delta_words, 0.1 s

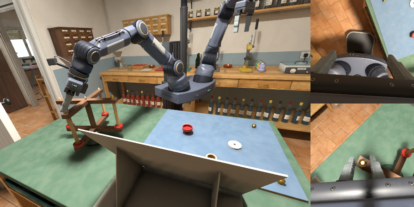R -362 212 488, -52 82 -25, -44 0 90, 31. L 455 -10 839, 0 100 0, -79 0 -61, 110. Base. Camera 459, -3 42 91, 100 7 0

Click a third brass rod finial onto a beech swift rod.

R right 20 up 20 away 7 L right 0 tipaway 0 B500500500
